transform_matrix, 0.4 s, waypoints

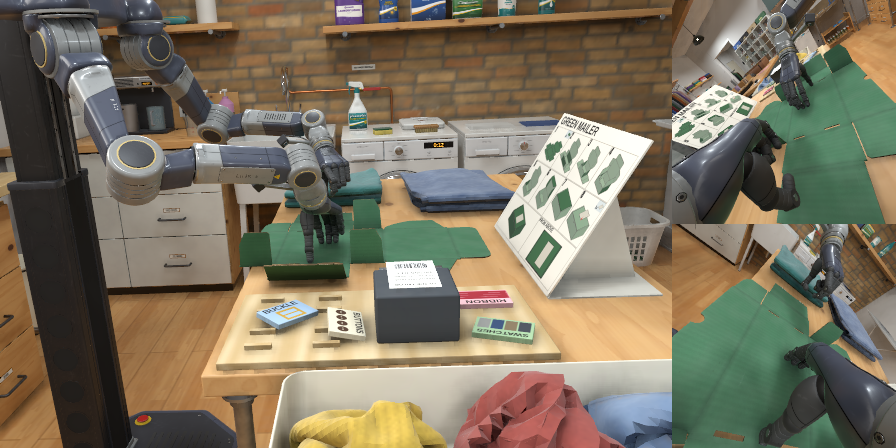R 509 -104 874, 2 3 -100, 18 98 3, 96, tips 15 -14 121, 21 105 124, 4 107 125, -12 107 122, -28 104 102. L 525 157 921, 9 -25 -96, -34 90 -27, 25, tips 17 -19 106, 16 -74 107, 7 -43 74, -10 -40 66, -21 -39 59. Base. Camera 627 -1327 1283, -6 96 -28, 100 5 -5
right matrix: -0.983 0.181 0.017 0.509 0.182 0.983 0.030 -0.104 -0.011 0.033 -0.999 0.874; gripper: 0.096; thumb: 0.015 -0.014 0.121; index: 0.021 0.105 0.124; middle: 0.004 0.107 0.125; ring: -0.012 0.107 0.122; little: -0.028 0.104 0.102
left matrix: -0.934 -0.344 0.092 0.525 -0.356 0.900 -0.253 0.157 0.004 -0.269 -0.963 0.921; gripper: 0.025; thumb: 0.017 -0.019 0.106; index: 0.016 -0.074 0.107; middle: 0.007 -0.043 0.074; ring: -0.010 -0.040 0.066; little: -0.021 -0.039 0.059
base: 0.000 0.000 0.000

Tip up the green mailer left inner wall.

right matrix: -0.983 0.184 0.007 0.508 0.184 0.983 0.025 -0.104 -0.002 0.025 -1.000 0.861; gripper: 0.090; thumb: 0.014 -0.008 0.122; index: 0.021 0.106 0.125; middle: 0.002 0.102 0.127; little: -0.028 0.105 0.102
left matrix: -0.934 -0.358 0.013 0.526 -0.358 0.932 -0.062 0.210 0.010 -0.063 -0.998 0.880
